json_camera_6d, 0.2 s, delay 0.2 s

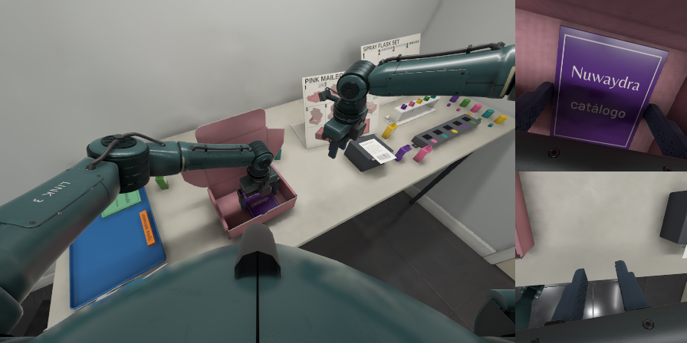R 228 -63 570, 14 57 81, 75 -60 29, 34. L 4 92 683, 0 65 76, 87 -37 31, 110. Base. Head 0 50. Camera 597, 0 -64 -77
{"right": {"position": [0.228, -0.063, 0.570], "rotation": [-0.648, -0.567, 0.508, 0.749, -0.596, 0.289], "gripper": 0.034}, "left": {"position": [0.004, 0.092, 0.683], "rotation": [-0.484, -0.666, 0.567, 0.875, -0.371, 0.311], "gripper": 0.110}, "base": [0.000, 0.000, 0.000], "head": [0.000, 0.872]}

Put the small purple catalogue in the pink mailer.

{"right": {"position": [0.228, -0.063, 0.570], "rotation": [-0.648, -0.567, 0.508, 0.749, -0.596, 0.289], "gripper": 0.034}, "left": {"position": [0.003, 0.070, 0.656], "rotation": [-0.485, -0.665, 0.568, 0.874, -0.373, 0.311], "gripper": 0.110}, "base": [0.000, 0.000, 0.000], "head": [0.002, 0.872]}
